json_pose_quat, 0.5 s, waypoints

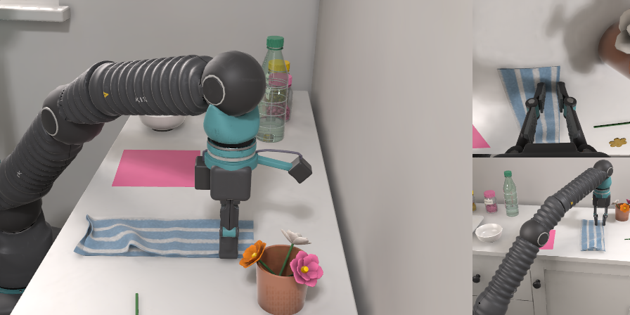R 568 -405 18, 0 0 -100, 5 -100 0, 19. Camera 595 -1049 460, -3 90 -43, 100 5 3
{"arm": {"position": [0.568, -0.405, 0.018], "rotation": [0.000, -1.000, -0.026, 0.001], "gripper": 0.019}}

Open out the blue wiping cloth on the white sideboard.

{"arm": {"position": [0.567, -0.398, 0.023], "rotation": [-0.001, -1.000, -0.026, -0.002], "gripper": 0.000}}
